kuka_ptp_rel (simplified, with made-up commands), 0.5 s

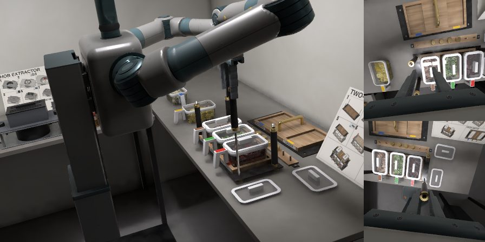R joints 115 32 -98 133 -71 80 -82, 409 -101 347, 0 0 -100, -1 -100 0, 26. L joints 89 48 -88 115 91 -92 68, 542 245 241, -2 1 -100, 1 -100 -1, 52. Torso joints 782. Base. Camera -117 -1295 820, 25 89 -39, 94 -32 -12

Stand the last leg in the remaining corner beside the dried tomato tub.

R: PTP_REL {A1 0.28, A2 0.02, A3 0.23, A4 -0.10, A5 0.43, A6 0.17, A7 -0.10}
R: GRIP(0.0)
L: PTP_REL {A1 -1.73, A2 -15.42, A3 -0.81, A4 -28.60, A5 -1.98, A6 2.00, A7 -12.56}
L: GRIP(59.4)
SET_torso({t1 -2.9})
